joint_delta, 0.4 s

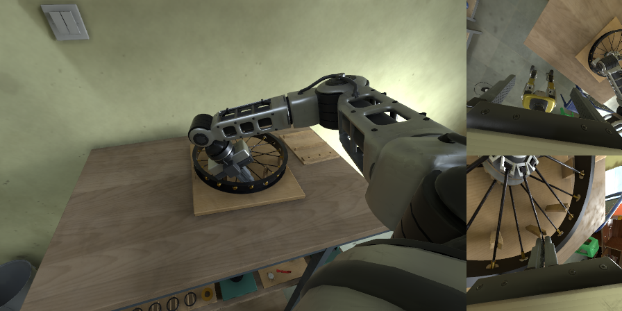R joints 82 50 -102 93 78 -105 79, 398 -351 78, -32 -45 -84, -47 -69 55, 4. L joints 135 11 -91 63 -52 115 -120, 401 48 510, 0 0 -100, 0 -100 0, 110. Torso joints 482. Base. Head -39 39. Camera 106 -54 506, 60 -49 -63, -63 -77 0

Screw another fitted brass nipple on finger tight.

R439759607621613833258496 L499500500498500500498500 B500500500 E501500
